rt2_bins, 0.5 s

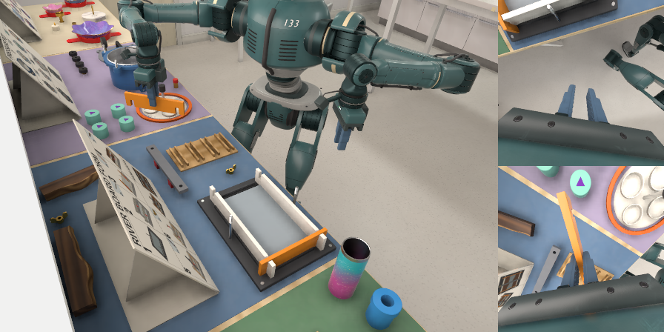R 419 -243 151, 0 0 -100, -96 -29 0, 9. L 322 330 170, 1 0 -100, -82 -58 0, 22. Base. Camera 1134 488 733, -67 -36 -65, -51 86 5

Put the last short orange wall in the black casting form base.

0 128 128 128 128 128 128 255 128 128 128 128 128 128 203 138 120 187
